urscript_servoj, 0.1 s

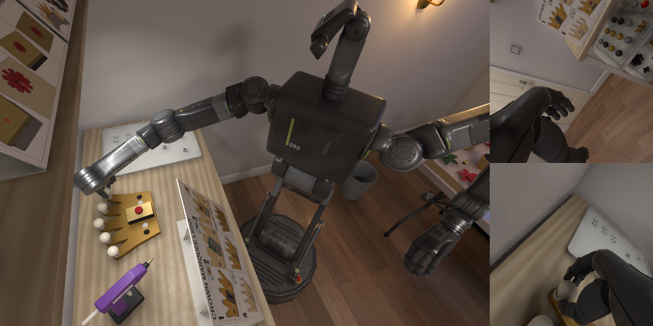R joints 53 51 -51 47 35 -98 116, 430 -632 60, 0 1 -100, -59 -81 0, 27, tips 15 25 124, 24 68 125, 5 68 125, -10 42 56, -22 41 51. L joints 39 138 -114 139 57 26 -30, 113 434 162, 35 27 -89, -77 63 -11, 60, tips 15 -9 124, 21 -84 125, 4 -84 125, -12 -85 122, -27 -84 111. Torso joints 374. Base. Camera 632 90 896, -58 -31 -75, -53 85 5
servoj([0.9220, 0.8871, -0.8862, 0.8118, 0.6087, -1.7029, 2.0305]) # right
rq_move(182) # right
set_thumb([0.015, 0.025, 0.124]) # right
set_index([0.024, 0.068, 0.125]) # right
set_middle([0.005, 0.068, 0.125]) # right
set_ring([-0.010, 0.042, 0.056]) # right
set_little([-0.022, 0.041, 0.051]) # right
servoj([0.6763, 2.4161, -1.9857, 2.4244, 0.9998, 0.4622, -0.5258]) # left
rq_move(95) # left
set_thumb([0.015, -0.009, 0.124]) # left
set_index([0.021, -0.084, 0.125]) # left
set_middle([0.004, -0.084, 0.125]) # left
set_ring([-0.012, -0.085, 0.122]) # left
set_little([-0.027, -0.084, 0.111]) # left
set_torso([0.374])
set_base([0.000, 0.000, 0.0000])

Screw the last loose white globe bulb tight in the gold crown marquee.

servoj([0.9219, 0.8874, -0.8861, 0.8135, 0.6086, -1.7038, 2.0306]) # right
rq_move(176) # right
set_index([0.024, 0.069, 0.125]) # right
set_ring([-0.011, 0.042, 0.057]) # right
set_little([-0.021, 0.041, 0.052]) # right
set_index([0.021, -0.084, 0.126]) # left
set_ring([-0.012, -0.086, 0.122]) # left
set_little([-0.028, -0.087, 0.109]) # left
set_base([0.000, 0.000, -0.0002])
